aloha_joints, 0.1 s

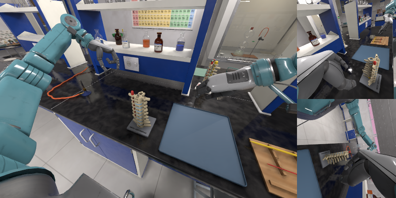R joints 123 41 -105 106 132 -39 -67, 464 -36 307, 44 27 -86, -33 93 12, 12, tips 15 28 124, 15 66 126, 6 43 74. L joints 96 59 -59 57 115 -98 -19, 501 398 327, -27 -39 -88, -82 57 0, 29, tips 15 -16 125, 15 -77 126, 7 -43 74. Torso joints 360. Base. Head 23 40. Camera 129 34 526, 71 30 -64, 40 -92 0
[1.674, 1.032, -1.033, 0.987, 2.009, -1.704, -0.328, 0.30, 0.015, -0.016, 0.125, 0.015, -0.077, 0.126, 0.007, -0.043, 0.074, 2.146, 0.713, -1.834, 1.855, 2.310, -0.674, -1.166, 0.12, 0.015, 0.028, 0.124, 0.015, 0.066, 0.126, 0.006, 0.043, 0.074, 0.360, 0.000, 0.000, 0.000, 0.407, 0.693]

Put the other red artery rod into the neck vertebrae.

[1.676, 1.032, -1.033, 0.987, 2.008, -1.705, -0.327, 0.30, 0.015, -0.017, 0.125, 0.015, -0.077, 0.126, 0.007, -0.044, 0.073, 2.258, 0.805, -1.940, 1.822, 2.352, -0.801, -1.001, 0.12, 0.015, 0.028, 0.124, 0.015, 0.065, 0.126, 0.006, 0.044, 0.074, 0.360, 0.000, 0.000, 0.000, 0.407, 0.694]
